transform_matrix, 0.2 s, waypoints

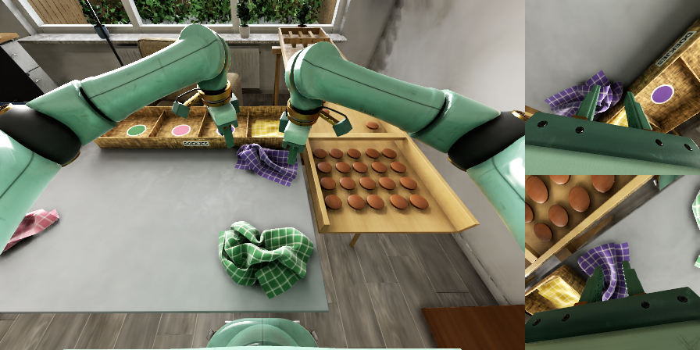R 550 -84 872, 7 0 -100, -93 36 -7, 32. L 607 100 884, 11 -1 -99, 89 44 9, 41. Base. Head 0 52. Camera 217 0 1205, 62 0 -78, 0 -100 0
right matrix: -0.357 -0.931 0.072 0.550 -0.934 0.358 0.005 -0.084 -0.030 -0.065 -0.997 0.872; gripper: 0.032
left matrix: -0.440 0.891 0.111 0.607 0.896 0.444 -0.010 0.100 -0.058 0.095 -0.994 0.884; gripper: 0.041
base: 0.000 0.000 0.000
head: -0.002 0.901

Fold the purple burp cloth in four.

right matrix: -0.409 -0.911 0.057 0.538 -0.913 0.408 -0.017 -0.076 -0.007 -0.059 -0.998 0.840
left matrix: -0.512 0.859 0.027 0.591 0.859 0.512 -0.004 0.115 -0.017 0.021 -1.000 0.875
head: -0.003 0.900
